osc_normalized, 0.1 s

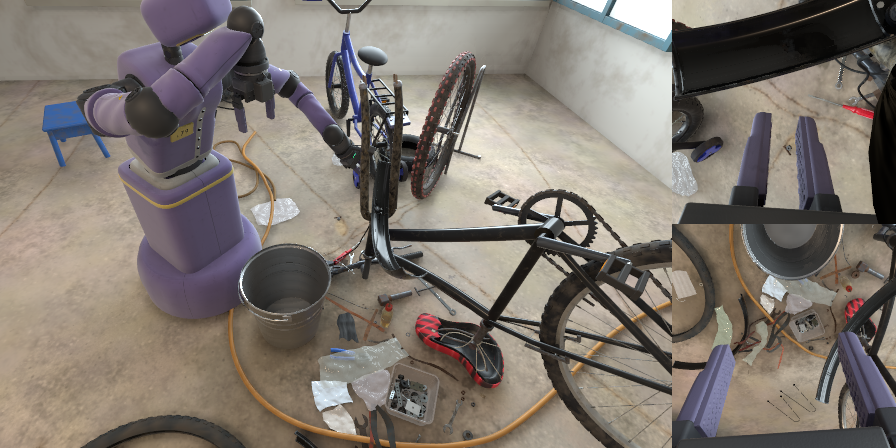R 377 19 780, 0 0 -100, 0 100 0, 68. L 386 446 428, 41 44 -80, 6 -89 -46, 16. Camera 941 -456 1158, -43 59 -68, 79 61 3

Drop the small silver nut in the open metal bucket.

[0.000, 0.000, 0.000, 0.000, 0.000, 0.000, -1.00, -0.003, -0.113, -0.008, -0.006, 0.012, 0.026, 0.53]
